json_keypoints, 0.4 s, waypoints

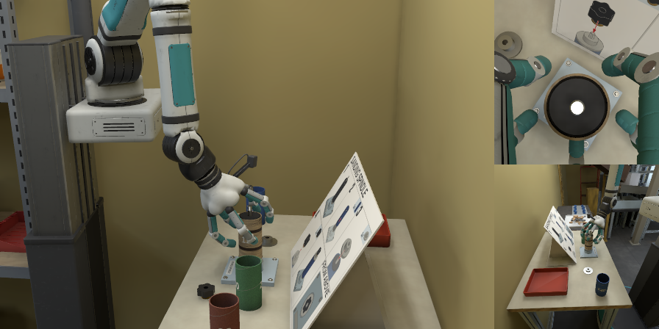R 383 -207 120, 52 24 -82, -35 -81 -46, 88, tips 0 -52 147, 49 -16 147, 31 42 146, -31 42 147, -49 -16 147. Camera 393 -1379 619, -1 96 -29, 100 0 -2
{"arm": {"points": [320.8, -235.7, 218.1, 401.9, -162.8, 144.7, 364.3, -250.5, 94.9], "thumb": [0.0, -51.6, 146.6], "index": [49.0, -15.8, 146.7], "middle": [30.7, 42.0, 146.2], "ring": [-30.6, 41.9, 146.5], "little": [-49.4, -16.1, 146.6]}}

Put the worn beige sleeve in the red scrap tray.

{"arm": {"points": [322.0, -236.2, 213.6, 398.2, -172.6, 134.1, 369.0, -241.4, 95.5], "thumb": [0.0, -38.4, 146.7], "index": [36.4, -11.8, 146.7], "middle": [23.2, 32.1, 146.3], "ring": [-23.0, 31.5, 146.6], "little": [-36.9, -12.1, 146.6]}}
